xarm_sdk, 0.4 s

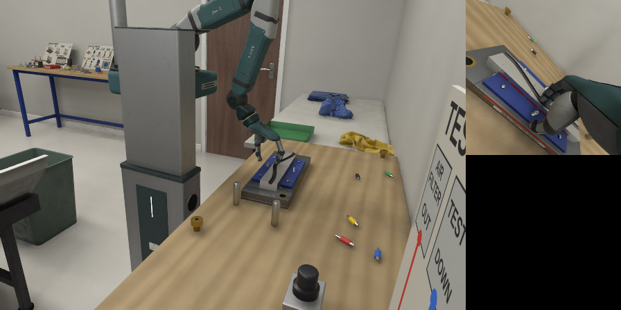R 71 -342 69, -4 -6 -100, 5 -100 6, 44, tips 15 17 124, 21 76 126, 4 77 125. Base. Camera -943 -670 490, 85 39 -36, 43 -90 4
arm.set_servo_cartesian([70.7, -342.0, 68.7, 176.8, 2.7, 2.9])
arm.set_gripper_position(393)
arm.move_thumb(15.0, 17.0, 124.3)
arm.move_index(20.8, 76.2, 125.6)
arm.move_middle(3.6, 76.5, 125.3)
base.move(0.0, 0.0, 0.0)

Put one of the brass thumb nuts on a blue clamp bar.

arm.set_servo_cartesian([73.0, -350.3, 94.0, 177.7, 2.1, 2.4])
arm.set_gripper_position(487)
arm.move_thumb(15.0, 11.2, 124.3)
arm.move_index(20.8, 82.0, 125.6)
arm.move_middle(3.6, 82.5, 125.3)
base.move(0.1, 0.0, 0.0)
